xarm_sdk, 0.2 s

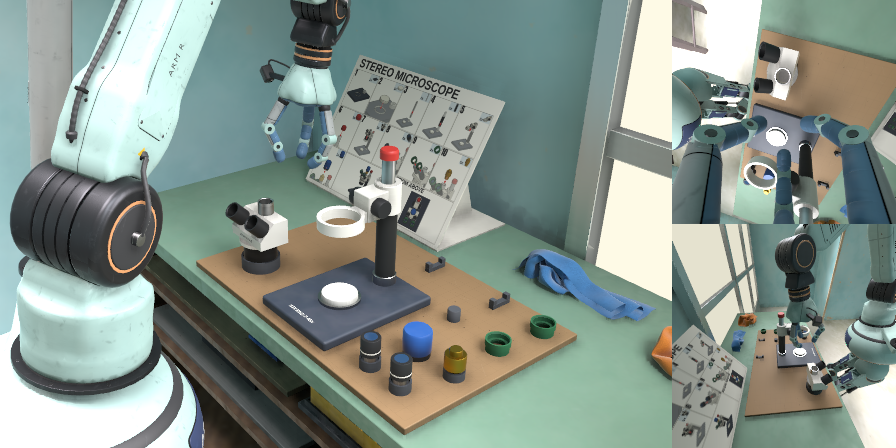R 287 382 228, -17 -6 -98, 98 12 -17, 44, tips 0 -30 146, 25 15 146, -26 15 146. Base. Camera 40 -801 701, 23 87 -44, 97 -25 1
arm.set_servo_cartesian([286.9, 381.8, 228.3, -170.1, 2.1, 97.5])
arm.set_gripper_position(265)
arm.move_thumb(0.0, -30.3, 146.0)
arm.move_index(25.5, 15.0, 146.2)
arm.move_middle(-26.4, 15.2, 145.9)
base.move(0.0, 0.0, 0.0)

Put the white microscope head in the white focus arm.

arm.set_servo_cartesian([259.2, 404.1, 189.4, -167.4, 0.8, 105.6])
arm.set_gripper_position(271)
arm.move_thumb(0.0, -30.3, 147.0)
arm.move_index(26.5, 14.5, 146.4)
arm.move_middle(-26.4, 15.2, 146.9)
